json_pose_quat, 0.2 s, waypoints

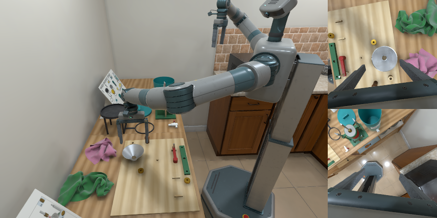R 396 -272 515, 0 0 -100, -19 -98 0, 128. L 598 533 128, -9 14 -99, 86 51 -1, 128. Base. Camera 93 1114 771, 41 -76 -51, -88 -47 -1
{"right": {"position": [0.396, -0.272, 0.515], "rotation": [0.002, 0.996, -0.094, 0.001], "gripper": 0.128}, "left": {"position": [0.598, 0.533, 0.128], "rotation": [0.073, -0.492, -0.867, -0.038], "gripper": 0.128}, "base": [0.000, 0.000, 0.000]}

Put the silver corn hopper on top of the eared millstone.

{"right": {"position": [0.395, -0.273, 0.515], "rotation": [0.000, 0.996, -0.092, -0.001]}, "left": {"position": [0.601, 0.553, 0.112], "rotation": [0.069, -0.493, -0.866, -0.040]}}
